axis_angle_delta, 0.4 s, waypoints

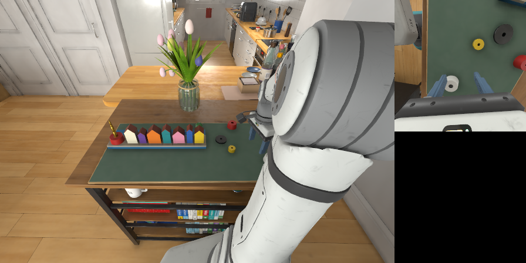R 374 -210 90, 1 -4 -100, 100 3 1, 65. Base. Head -15 42. Camera 5 128 553, 72 -19 -67, -26 -97 0

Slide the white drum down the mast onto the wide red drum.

position: -3.6 -6.0 -3.1; rotation: 0.84 0.14 -0.53 2.9
base: 0.0 0.0 0.0
